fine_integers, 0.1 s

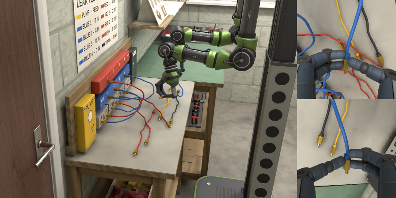R 428 -136 969, 33 15 -93, 81 46 36, 4, tips 0 -10 126, 12 11 130, -12 12 131. L 420 172 956, 27 -15 -95, -79 53 -31, 5, tips 0 11 126, 12 -10 130, -12 -12 130. Base. Camera 192 1701 1614, 18 -90 -40, -98 -20 2
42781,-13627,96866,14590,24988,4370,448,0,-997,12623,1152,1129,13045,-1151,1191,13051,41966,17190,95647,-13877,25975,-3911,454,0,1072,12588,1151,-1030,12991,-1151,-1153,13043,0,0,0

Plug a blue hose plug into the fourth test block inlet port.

47413,-11148,99642,11126,26734,5130,0,0,-463,12362,1152,464,12614,-1152,410,12630,46943,15645,97212,-10266,28094,-3825,0,0,194,12060,1151,-143,12462,-1151,-171,12507,-4,-2,0
